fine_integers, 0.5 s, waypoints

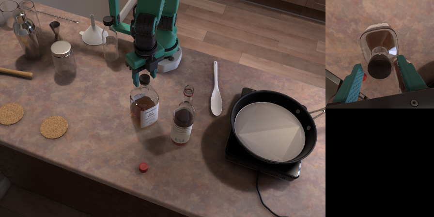R 332 52 1154, 0 0 -100, -84 55 0, 55. Camera 982 306 1969, -56 -16 -81, -35 94 6
33244,5248,115423,-14913,27640,-5,5538

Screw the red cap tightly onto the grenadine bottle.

37327,6800,117977,-18290,25518,-7,5838
